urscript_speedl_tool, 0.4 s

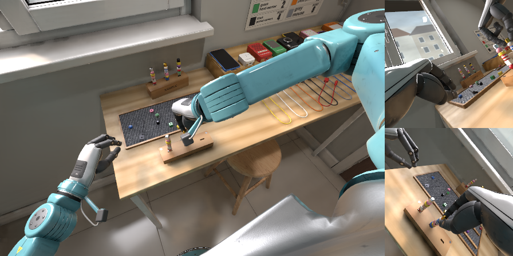R -19 422 307, 1 100 0, -61 1 79, 0, tips 16 35 124, 16 56 125, 6 45 62. L -223 467 280, 32 59 74, 0 78 -62, 2, tips 15 -38 124, 21 -55 125, 4 -56 125. Base. Camera 522, 0 80 60, 100 0 0

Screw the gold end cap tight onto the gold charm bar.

speedl(in_tool([-0.003, 0.000, 0.002, 0.01, 0.01, 0.67]), a=5) # right
rq_move(255) # right
set_thumb([0.000, 0.000, 0.000]) # right
set_index([0.000, 0.000, 0.000]) # right
set_middle([0.000, 0.000, 0.000]) # right
speedl(in_tool([0.000, 0.000, 0.000, 0.00, 0.00, 0.00]), a=5) # left
rq_move(249) # left
set_thumb([0.000, 0.000, 0.000]) # left
set_index([0.000, 0.000, 0.000]) # left
set_middle([0.000, 0.000, 0.000]) # left
set_base([0.000, 0.000, 0.000])
